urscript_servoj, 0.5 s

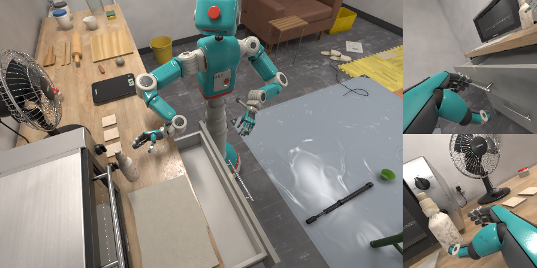R joints 108 74 -124 104 6 -107 -163, 357 -441 987, 74 -67 -10, -66 -74 9, 51, tips 10 1 82, 14 61 83, 3 61 83, -8 61 80, -18 62 71. L joints 43 33 -56 120 26 -45 59, 352 -43 887, 12 -63 -77, -87 31 -38, 51, tips 10 0 82, 14 -61 83, 3 -61 83, -8 -62 80, -19 -63 71. Torso joints 307. Camera 857 -378 1588, -61 19 -77, 37 93 -6
servoj([1.8861, 1.2895, -2.1632, 1.8105, 0.1109, -1.8591, -2.8479]) # right
rq_move(51) # right
set_thumb([0.010, 0.001, 0.082]) # right
set_index([0.014, 0.061, 0.083]) # right
set_middle([0.003, 0.061, 0.083]) # right
set_ring([-0.008, 0.061, 0.080]) # right
set_little([-0.018, 0.062, 0.071]) # right
servoj([0.7522, 0.5720, -0.9757, 2.0903, 0.4558, -0.7836, 1.0348]) # left
rq_move(51) # left
set_thumb([0.010, 0.000, 0.082]) # left
set_index([0.014, -0.061, 0.083]) # left
set_middle([0.003, -0.061, 0.083]) # left
set_ring([-0.008, -0.062, 0.080]) # left
set_little([-0.019, -0.063, 0.071]) # left
set_torso([0.307])

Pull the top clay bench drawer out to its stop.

servoj([1.8869, 1.2902, -2.1632, 1.8132, 0.1102, -1.8614, -2.8485]) # right
rq_move(49) # right
set_thumb([0.010, 0.000, 0.081]) # right
set_middle([0.003, 0.062, 0.083]) # right
servoj([1.0723, 0.3638, -1.2058, 1.9394, 0.6076, -0.9193, 0.7314]) # left
rq_move(52) # left
set_thumb([0.010, -0.001, 0.082]) # left
set_index([0.014, -0.062, 0.083]) # left
set_ring([-0.008, -0.061, 0.080]) # left
